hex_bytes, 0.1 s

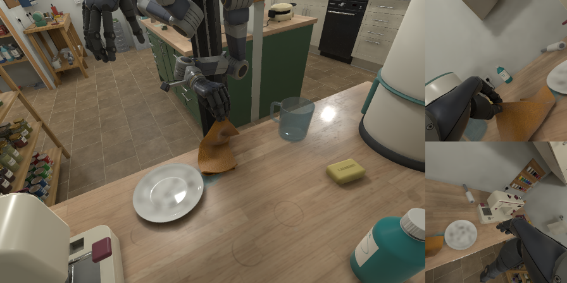R -209 121 496, 0 100 0, -33 0 -94, 96, tips 15 -12 123, 21 106 124, 4 106 125, -13 107 122, -28 104 102. L -18 368 547, 38 79 -49, -42 62 67, 1, tips 14 -38 125, 21 -53 126, 9 -55 128, -11 -42 119, -28 -49 109. Camera 487, -7 65 76, 99 10 0

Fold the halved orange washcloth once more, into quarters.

8008008008008008000008008008008008008008008008008008008008008008007E37697D179C7E3818FFF800800800800800800800800800800800800800800800
